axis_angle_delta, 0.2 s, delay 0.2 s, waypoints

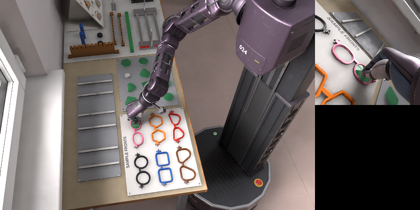R 445 -194 21, 0 1 -100, 96 -28 0, 0, tips 11 35 105, 14 41 105, 5 37 60, -8 34 54, -18 33 48. Base. Camera 761 428 1119, -32 -48 -82, -83 55 1

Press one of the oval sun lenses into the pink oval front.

position: 0.2 -0.1 0.8; rotation: -0.65 0.73 -0.21 0.4; thumb: 0.3 1.3 -0.4; index: 0.2 -1.0 -0.4; middle: 0.0 0.0 -0.2; ring: 0.0 0.1 -0.3; little: 0.0 0.1 -0.3
base: 0.0 0.0 -0.1
